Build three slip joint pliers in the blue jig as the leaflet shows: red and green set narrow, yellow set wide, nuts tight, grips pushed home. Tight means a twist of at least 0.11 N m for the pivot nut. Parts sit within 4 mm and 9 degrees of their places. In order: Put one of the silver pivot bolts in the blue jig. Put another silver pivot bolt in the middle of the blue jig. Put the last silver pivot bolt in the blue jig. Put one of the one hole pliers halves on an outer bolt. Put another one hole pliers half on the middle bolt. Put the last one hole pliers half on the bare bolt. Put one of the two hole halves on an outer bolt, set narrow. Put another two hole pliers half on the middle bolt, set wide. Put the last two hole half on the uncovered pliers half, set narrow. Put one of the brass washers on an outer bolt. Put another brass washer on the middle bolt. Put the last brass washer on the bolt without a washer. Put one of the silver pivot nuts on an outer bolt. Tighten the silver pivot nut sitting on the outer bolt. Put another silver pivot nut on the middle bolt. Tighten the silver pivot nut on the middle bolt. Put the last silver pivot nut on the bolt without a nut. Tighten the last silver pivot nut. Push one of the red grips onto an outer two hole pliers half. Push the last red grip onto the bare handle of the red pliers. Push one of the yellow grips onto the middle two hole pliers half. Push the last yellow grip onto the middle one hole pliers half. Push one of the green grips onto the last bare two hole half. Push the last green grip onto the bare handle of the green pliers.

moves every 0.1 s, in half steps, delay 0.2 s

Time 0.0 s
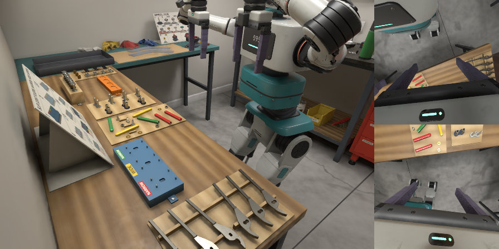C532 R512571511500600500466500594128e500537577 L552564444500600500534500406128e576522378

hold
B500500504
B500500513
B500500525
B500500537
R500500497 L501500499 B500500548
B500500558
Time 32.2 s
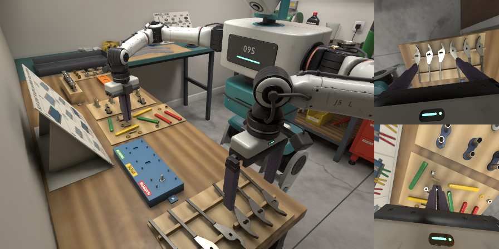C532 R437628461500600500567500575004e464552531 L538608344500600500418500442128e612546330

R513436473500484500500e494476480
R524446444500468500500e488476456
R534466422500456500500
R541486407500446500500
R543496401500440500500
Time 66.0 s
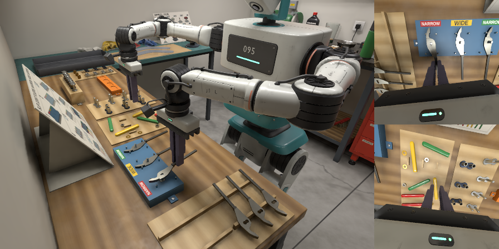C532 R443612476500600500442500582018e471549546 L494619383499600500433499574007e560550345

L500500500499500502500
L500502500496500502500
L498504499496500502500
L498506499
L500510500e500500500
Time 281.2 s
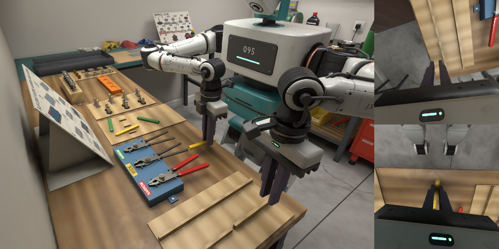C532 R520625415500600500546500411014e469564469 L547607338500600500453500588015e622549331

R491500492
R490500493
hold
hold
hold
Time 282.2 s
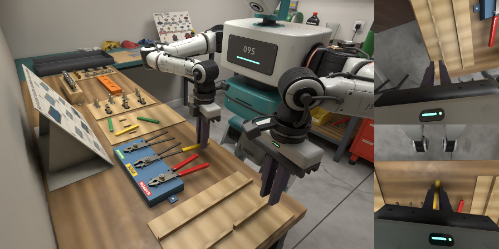C532 R511625410500600500545500411014e468563471 L547607338500600500453500588015e622549331

R454500479
R467500485
R478500490
R484500492
R485500493
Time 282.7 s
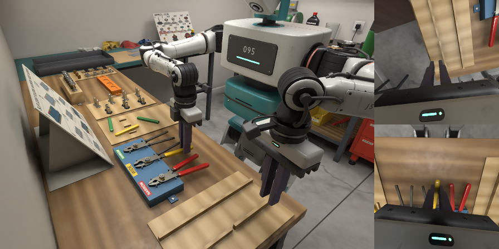C532 R498625404500600500547500412014e467562472 L547607338500600500453500588015e622549331

hold
hold
R496500499
R499500502
hold
hold
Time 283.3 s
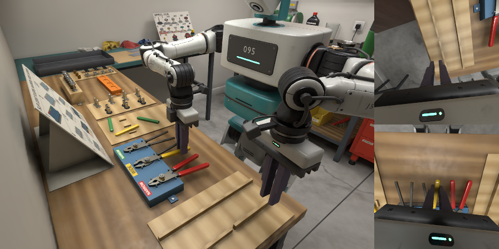C532 R497625403500600500547500412014e467562472 L547607338500600500453500588015e622549331

hold
R500500500500502500514
R500500500500502500507
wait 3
R500500500
hold
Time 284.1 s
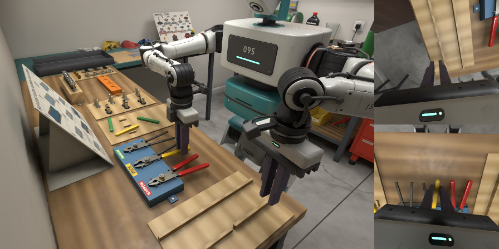C532 R497625404500600500546500411021e467562472 L547607338500600500453500588015e622549331

hold
R499472502
R492448505500506500500
R470454516500530500500e488472523
R450474529500554500500
R444488535500566500500
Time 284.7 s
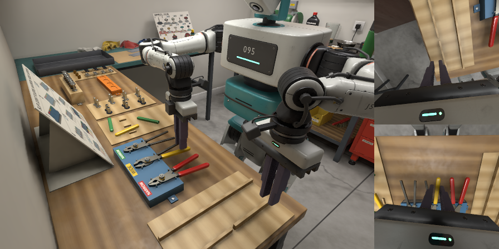C532 R494617405500600500537500407021e466558475 L548607338500600500453500588015e622548331

R448496533500572500500
R450498529503572499500
R450500529503572499500
R450500529500572500500
R450500529500572500500e491494539
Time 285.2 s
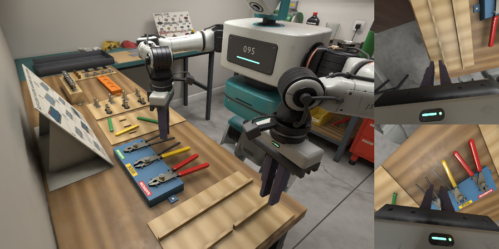C532 R479615414500600500470500404021e462558486 L547607338500600500453500588015e622548331

R450500529500572500500
R450500529502572501500
R450500529502572501500
R451500528500572500500
R451500528500572500500
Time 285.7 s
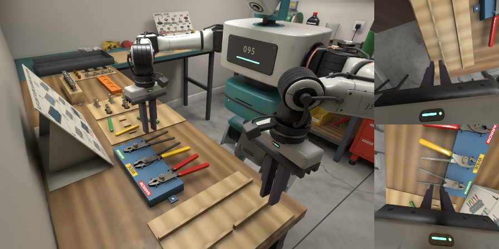C532 R465615422500600500416500446021e460558497 L547607338500600500453500588015e622549331

R450500529500572500500
R450500529500572500500
R450502529502572501500e499494523
R450504529502572501500
R450504529500572500500
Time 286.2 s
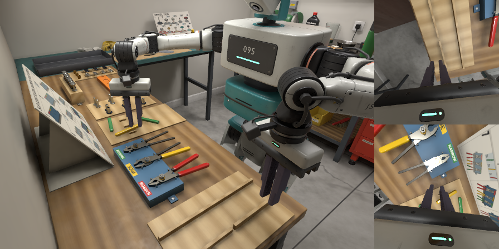C532 R451616430500600500401500514021e459558504 L547607338500600500453500588015e622548331

R452510531500570500500
R454518527500564500500
R463528521500546500500
R474534514500526500500
R488524507501512503500
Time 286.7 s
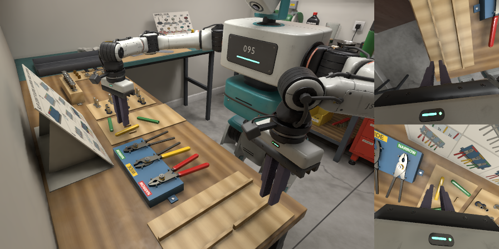C532 R438620438501600500427501568021e460560510 L547607338500600500453500588015e622548331

hold
R500500500
hold
R500502500
R500516500
R499530502501502498500
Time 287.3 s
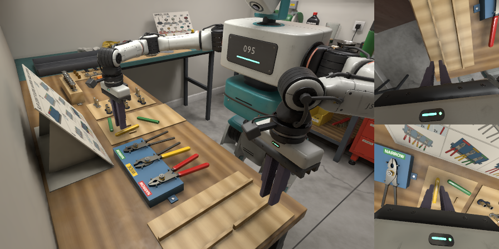C532 R437623439500600500430500572021e460561510 L547607338500600500453500588015e622548331

R499534502
R500530500e501504503
R500518500
hold
hold
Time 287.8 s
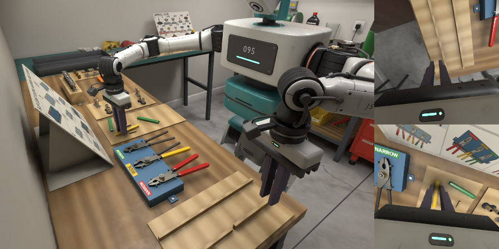C532 R437630439500600500431500572021e460563510 L547607338500600500453500588015e622549331

hold
R502500501500500500479
hold
R500500500
hold
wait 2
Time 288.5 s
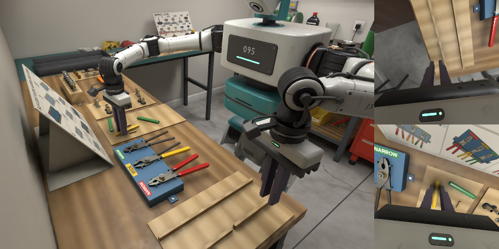C532 R437630439500600500431500572014e460563510 L547607338500600500453500588015e622549331

hold
hold
R500472500
R507444500499498502500
R531438496500482500500
R555450493501460498500
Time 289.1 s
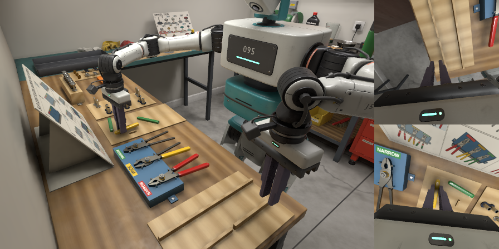C532 R438623439500600500429500571014e460561511 L547607338500600500453500588015e622549331

R558468492500442500500
R554484494500432500500
R552494493501428498500
R552500493501426498500e499494497
R552502493501426498500
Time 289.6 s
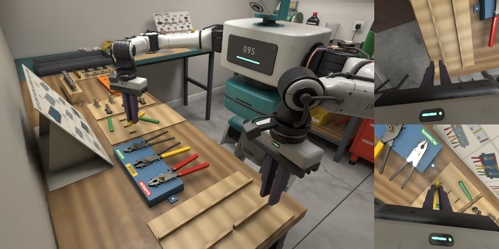C532 R452616437500600500403500525014e460559511 L547607338500600500453500588015e622549331

R552498493498426499500
R552500493498426499500
R551500495500426500500
R552500493501426498500
R550500492501426498500
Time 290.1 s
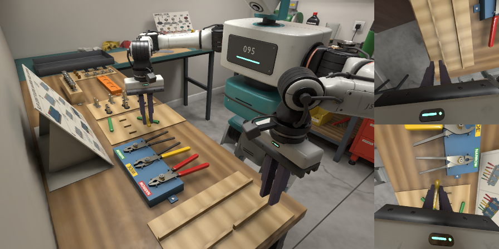C532 R467616436500600500411500454014e459559510 L547607338500600500453500588015e622548331

R552500493500426500500
R552500493500426500500e499496483
R551500495500426500500e499494483
R551500495501426498500e500498478
R552500493501426498500e500500474
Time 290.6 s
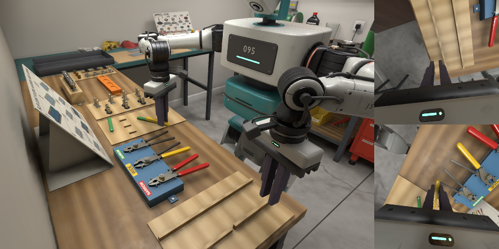C532 R481616434500600500464500407014e459559505 L547607338500600500453500588015e622548331

R550500492500426500500
R550500492498426499500
R552500493499426497500
R557502494500426500500
R559506493500430500500
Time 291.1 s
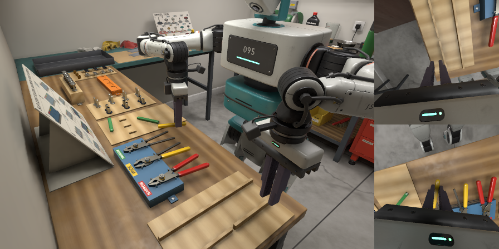C532 R496616432500600500535500406014e460559497 L547607338500600500453500588015e622549331

R564514489500452500500
R563524488500476500500
R538534489
R510538492
R498526496499500497500
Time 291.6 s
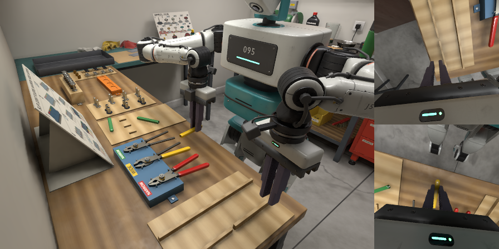C532 R511622429499600501568501426014e462562485 L548607338500600500453500588015e622549331

hold
hold
hold
R492498497
R484498495500498500500
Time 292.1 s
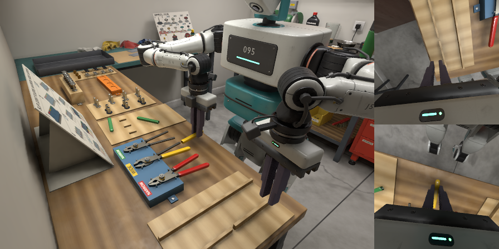C532 R511625429500600500568500426014e462564486 L547607338500600500453500588015e622549331

R485500490
R489500491
R494500494
hold
hold
